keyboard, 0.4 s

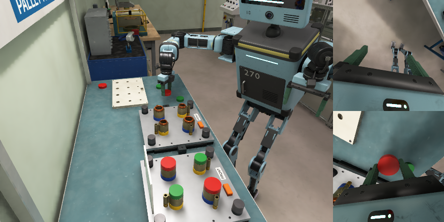R -3 639 1183, 0 100 0, 55 0 83, 55. L 519 461 728, 0 100 0, -68 0 73, 110. Base. Camera 1589, 0 55 84, 100 0 0

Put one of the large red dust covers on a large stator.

R> d31 r40 s92 x10
